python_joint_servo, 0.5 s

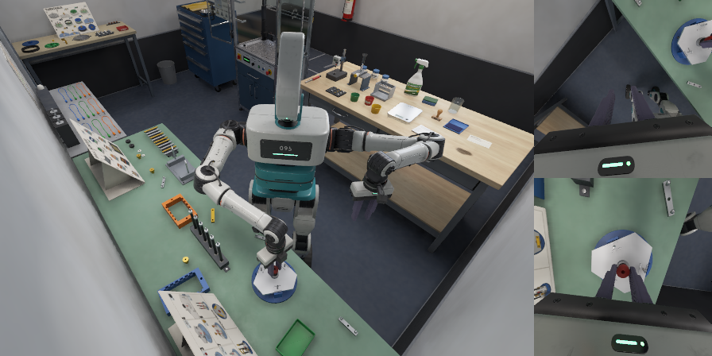R joints 95 8 -103 72 -81 80 -164, 510 -6 939, 0 1 -100, -73 68 0, 29. L joints 128 67 -104 119 -67 101 -115, 356 295 1113, 0 0 -100, 21 -98 0, 38. Torso joints 399. Base. Camera 1008 19 1935, -70 -8 -71, -11 99 0
right.servo_j([1.665, 0.132, -1.801, 1.258, -1.410, 1.388, -2.860])
right.gripper.move(0.029)
left.servo_j([2.225, 1.163, -1.807, 2.081, -1.168, 1.764, -2.001])
left.gripper.move(0.038)
torso.move(0.399)
base.move(0.000, 0.000, 0.000)

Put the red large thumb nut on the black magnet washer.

right.servo_j([1.662, 0.126, -1.801, 1.244, -1.408, 1.394, -2.868])
right.gripper.move(0.000)
